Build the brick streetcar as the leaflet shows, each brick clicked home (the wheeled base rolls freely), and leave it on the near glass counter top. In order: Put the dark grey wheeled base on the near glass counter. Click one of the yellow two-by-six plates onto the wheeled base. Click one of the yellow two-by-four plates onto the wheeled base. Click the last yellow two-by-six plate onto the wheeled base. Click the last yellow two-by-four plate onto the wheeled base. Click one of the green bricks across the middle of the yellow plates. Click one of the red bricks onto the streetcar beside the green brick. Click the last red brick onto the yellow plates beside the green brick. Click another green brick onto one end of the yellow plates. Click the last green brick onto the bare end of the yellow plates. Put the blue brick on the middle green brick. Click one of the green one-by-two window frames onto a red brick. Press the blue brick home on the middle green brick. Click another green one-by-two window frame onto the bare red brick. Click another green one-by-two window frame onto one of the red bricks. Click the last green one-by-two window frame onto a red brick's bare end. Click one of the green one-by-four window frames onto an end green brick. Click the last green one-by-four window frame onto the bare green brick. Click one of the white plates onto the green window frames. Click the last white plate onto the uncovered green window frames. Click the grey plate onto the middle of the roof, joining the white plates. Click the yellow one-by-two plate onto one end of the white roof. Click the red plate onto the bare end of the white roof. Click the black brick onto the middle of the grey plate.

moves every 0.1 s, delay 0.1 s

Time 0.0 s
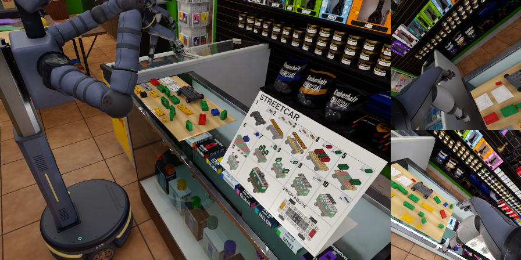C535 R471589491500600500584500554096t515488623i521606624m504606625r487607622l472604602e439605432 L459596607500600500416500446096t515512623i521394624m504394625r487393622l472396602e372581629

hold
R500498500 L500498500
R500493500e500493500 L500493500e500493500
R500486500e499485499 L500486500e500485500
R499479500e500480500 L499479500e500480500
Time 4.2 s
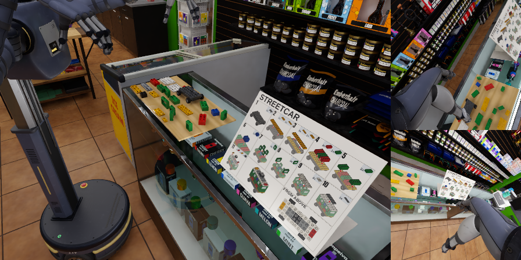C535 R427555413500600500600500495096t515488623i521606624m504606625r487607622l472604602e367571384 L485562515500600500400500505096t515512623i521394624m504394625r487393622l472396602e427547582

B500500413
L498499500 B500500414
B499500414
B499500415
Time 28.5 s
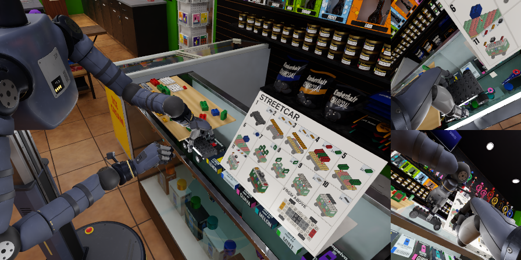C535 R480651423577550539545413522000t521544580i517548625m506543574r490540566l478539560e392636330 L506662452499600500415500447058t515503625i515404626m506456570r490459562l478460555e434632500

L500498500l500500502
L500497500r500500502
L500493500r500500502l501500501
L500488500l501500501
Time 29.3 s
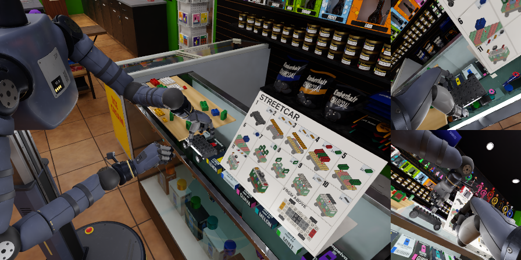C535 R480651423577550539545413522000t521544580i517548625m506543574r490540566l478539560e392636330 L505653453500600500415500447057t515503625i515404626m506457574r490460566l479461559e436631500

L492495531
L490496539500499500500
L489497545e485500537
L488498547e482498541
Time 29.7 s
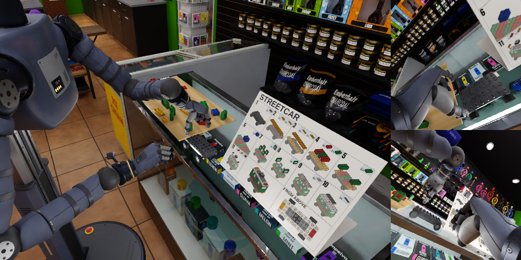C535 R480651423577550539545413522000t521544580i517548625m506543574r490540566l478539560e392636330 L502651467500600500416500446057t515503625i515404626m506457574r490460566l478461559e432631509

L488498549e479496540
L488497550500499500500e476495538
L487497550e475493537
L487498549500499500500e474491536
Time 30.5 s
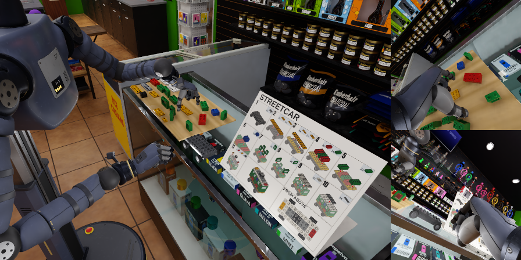C535 R480651423577550539545413522000t521544580i517548625m506543574r490540566l478539560e392636330 L492649509500600500417500445057t515503625i515404626m506457574r490460566l478461559e412625542

L491499535
L493500529
L495503522
L496505515
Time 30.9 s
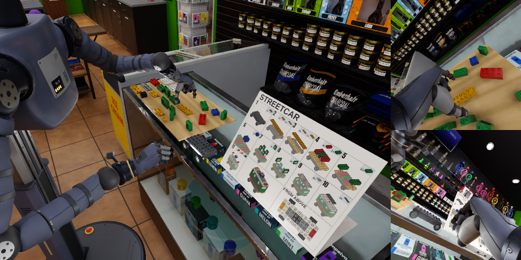C535 R480651423577550539545413522000t521544580i517548625m506543574r490540566l478539560e392636330 L488649523500600500417500444057t515503625i515404626m506457574r490460566l478461559e402619552

L498503508
hold
L500500500
hold
L500502500t500497500i500503500
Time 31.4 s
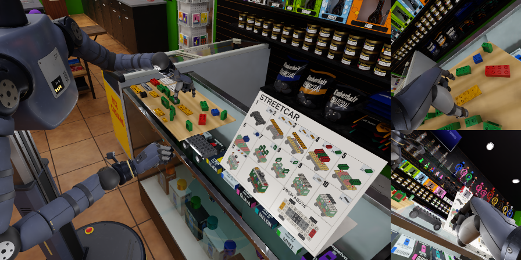C535 R480651423577550539545413522000t521544580i517548625m506543574r490540566l478539560e392636330 L487650526500600500417500444057t515503625i515404626m506457574r490460566l478461559e399617554

L502509501500499500500t500489500i500511500
L504517503i500511500
L504524503t500490500i500510500
L502526502t500501500i500500499
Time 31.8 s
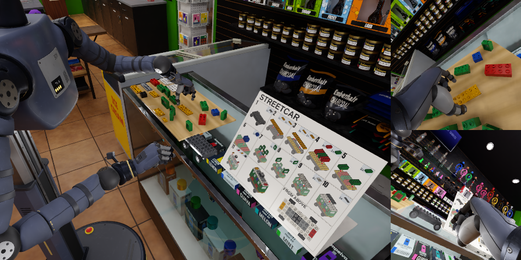C535 R480651423577550539545413522000t521544580i517548625m506543574r490540566l478539560e392636330 L489655527500600500418500443042t515493625i515415626m506457574r490460566l478461559e398619553

L501522500t501490499i501510499m500500499r500500499l501500499
L501515500t500499500i500503500m500500501r500500501l501500500
L502508502t500497500i500503501m500500501r500500501
L504503503t500492499i500508499m500499500r500500499
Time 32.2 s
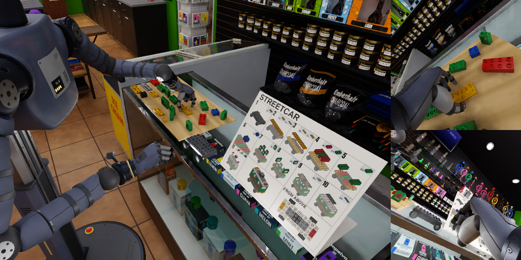C535 R480651423577550539545413522000t521544580i517548625m506543574r490540566l478539560e392636330 L489664527500600500418500443033t515487625i515421625m506457574r490460566l479461559e397622551

L506500504t501478497i502522496m500500497r500500497l500499498
L506500504t500498500i500501500m499500500r500500499l500500501
Lt500507501i499490501m500500501r500500501l500500501
hold
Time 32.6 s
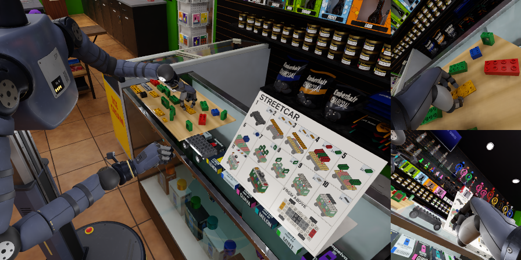C535 R480651423577550539545413522000t521544580i517548625m506543574r490540566l478539560e392636330 L491664529500600500418500443019t515477624i516431625m506457573r490460565l479461559e398622551

L499498499
L498494499t500502500
L498486499
L499478499
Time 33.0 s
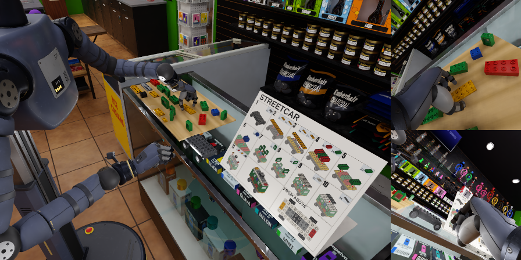C535 R480651423577550539545413522000t521544580i517548625m506543574r490540566l478539560e392636330 L491662529500600500418500443031t515485625i515421625m506456574r490460566l479461560e398621551

L500473500e506490507
L500473500
L500482500
hold
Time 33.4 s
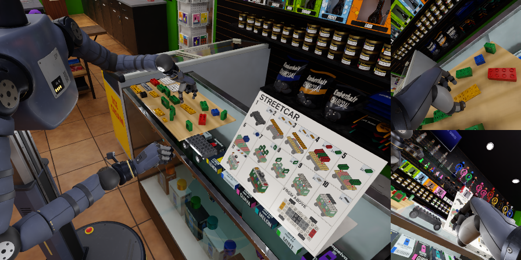C535 R480651423577550539545413522000t521544580i517548625m506543574r490540566l478539560e392636330 L491651528500600500418500443032t515485625i515421625m506456574r490460566l479461560e400618553

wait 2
Lt500501500i500498501
Lt500507501i500492501
Lt500516501i500483501
Lt500522499i500479498
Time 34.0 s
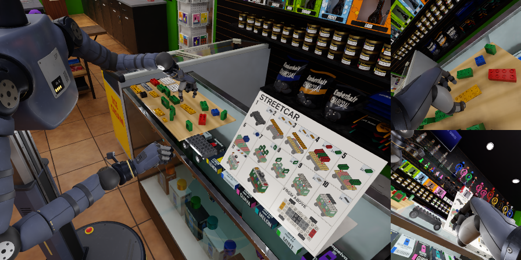C535 R480651423577550539545413522000t521544580i517548625m506543574r490540566l478539560e392636330 L491651529500600500418500443035t515488625i515418626m506456574r490460566l479461560e401618554

Lt500519497i501483497
hold
hold
hold
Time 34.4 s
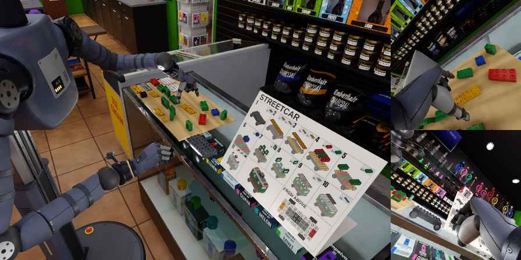C535 R480651423577550539545413522000t521544580i517548625m506543574r490540566l478539560e392636330 L491651529500600500418500443070t515511623i516396624m506456574r490460566l479461560e401618554

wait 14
Lt500487502i499507502
Lt500483500i499512502
Lt500484496i500511501
Lt500488490i500511495
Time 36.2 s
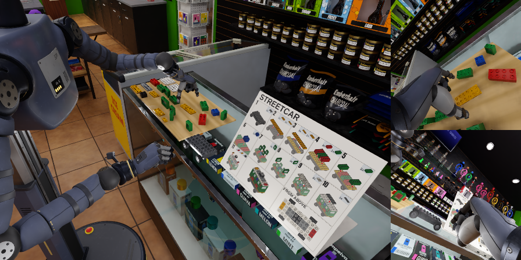C535 R480651423577550539545413522000t521544580i517548625m506543574r490540566l478539560e392636330 L491651528500600500418500443057t515501624i515402626m506456574r490460566l479461560e401618554

Lt501489484i500510490
Lt501489487i501513483
Lt500494493i501511487
Lt500497498i501503493
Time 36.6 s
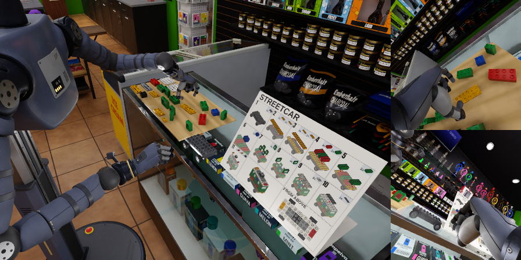C535 R480651423577550539545413522000t521544580i517548625m506543574r490540566l478539560e392636330 L491651528500600500418500443032t516485609i515419615m506456574r490460566l479461560e401618554

Lt500498499i500503498
hold
Lt500494498i501507498m500500499r500500499l500500499
Lt500499500i500502500m499500500r500499500l501500500
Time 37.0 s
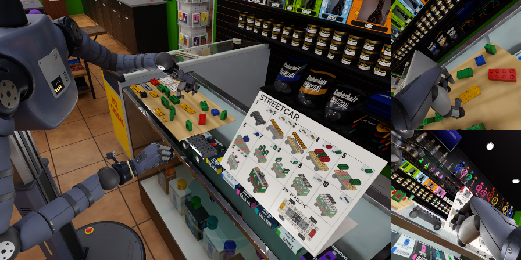C535 R480651423577550539545413522000t521544580i517548625m506543574r490540566l478539560e392636330 L491651528500600500418500443025t516481606i516425607m506456574r490460566l479461560e401618554

L499503501501500500500t501494499i501506499m500500498r500499498l500500498
L497510504501499499500t500502501i499498501m500500501r500500501l500500501
L496519505501499499500l500500501
L497526504
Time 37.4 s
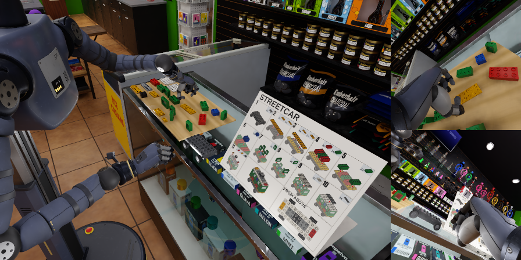C535 R480651423577550539545413522000t521544580i517548625m506543574r490540566l478539560e392636330 L490654530501600501418501443020t517478606i517429607m506456574r490460565l479461559e399618554

L498529502500500499500i500499500
L499528501
L500523500
L500517500
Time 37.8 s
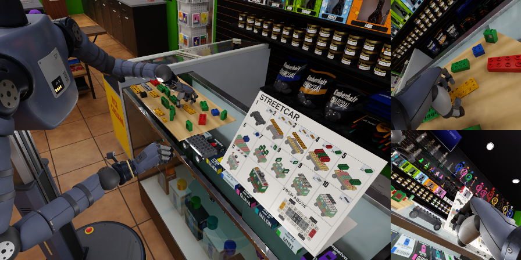C535 R480651423577550539545413522000t521544580i517548625m506543574r490540566l478539560e392636330 L489666531501600501418502443023t516480607i517426607m506456574r490460566l479461560e396621552

L500511500
hold
hold
hold
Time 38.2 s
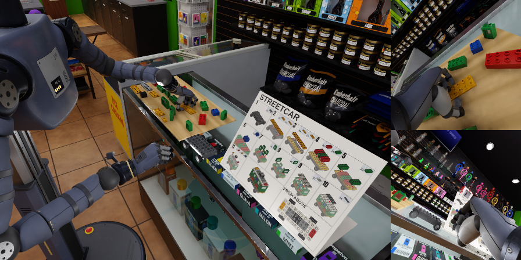C535 R480651423577550539545413522000t521544580i517548625m506543574r490540566l478539560e392636330 L490669530502600501418502443024t516480606i517426607m506456574r490460566l479461560e395622551

hold
Lt501495500i501505500
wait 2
Lt500497500i500504500
Li500504501
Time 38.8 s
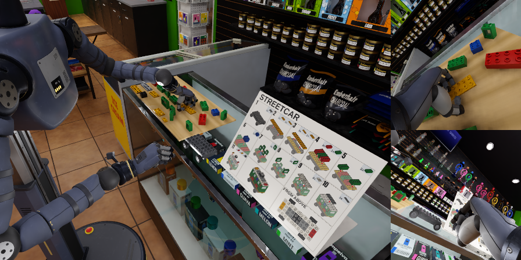C535 R480651423577550539545413522000t521544580i517548625m506543574r490540566l478539560e392636330 L490669530501600501418502443017t517476606i517431607m506456574r490460566l479461560e395622551

Lt500498501
Lt500501500i500501500
Lt500498500i500503499m500500498r500500498l500500498
L500501499m500500497r500500497
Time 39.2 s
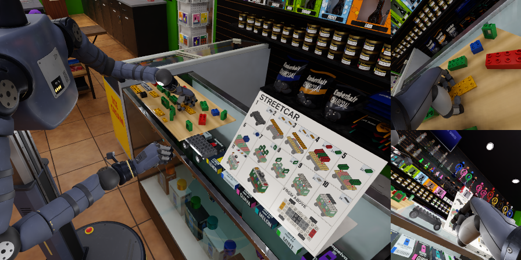C535 R480651423577550539545413522000t521544580i517548625m506543574r490540566l478539560e392636330 L490669531502600501418502443016t517476606i517433608m506456575r490460566l479461560e395622551

L500499500m500500497r500500497l501500497
L500494500m500500497r500500497
L500489500t501497499m500500497l501499498
L501479501i501503499m500500497r500499498l500499498
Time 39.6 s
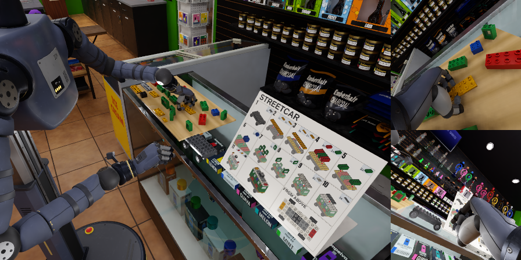C535 R480651423577550539545413522000t521544580i517548625m506543574r490540566l478539560e392636330 L489668530501600501418502443015t517475607i517434608m506456571r490460563l479461557e395622551

L501468501
L500468500t500498499e507488508
L500482499
hold
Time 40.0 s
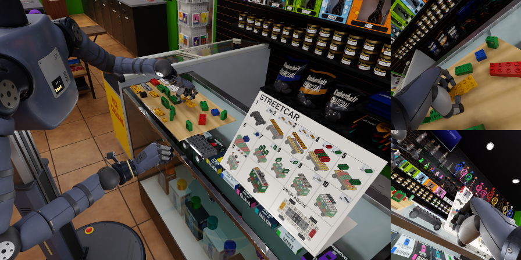C535 R480651423577550539545413522000t521544580i517548625m506543574r490540566l478539560e392636330 L490657531502600501418502443015t518475607i518433608m506456568r490459561l478460555e397619554

hold
hold
L501490495
L503482488
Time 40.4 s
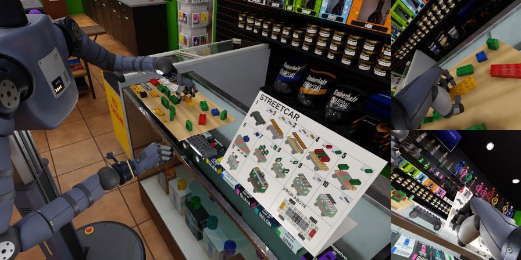C535 R480651423577550539545413522000t521544580i517548625m506543574r490540566l478539560e392636330 L490656531502600501418502443015t518475607i518433608m506456568r490459561l478460555e397618554

L507483475
L510489464
L513495456
L514500451501501501500
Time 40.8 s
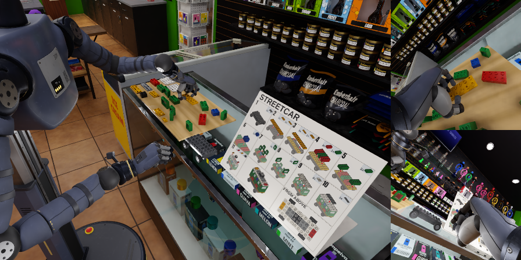C535 R480651423577550539545413522000t521544580i517548625m506543574r490540566l478539560e392636330 L492649521502600501418502443015t518475607i518433608m506456568r490459561l478460555e405621549

L514502449
L514502450
L514502450500501500500e529508466
L513502450e528505465
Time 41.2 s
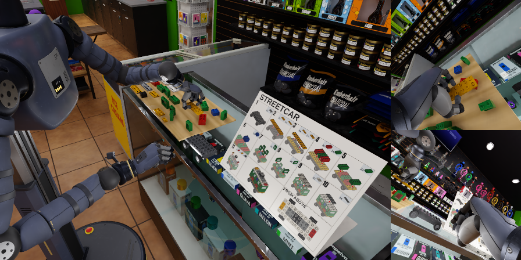C535 R480651423577550539545413522000t521544580i517548625m506543574r490540566l478539560e392636330 L498650500501600502418502443015t518475607i518433608m506456568r490459561l478460555e418628535

L513502450500501500500e526504463
L514502450
L514502450500501500500
L514502450
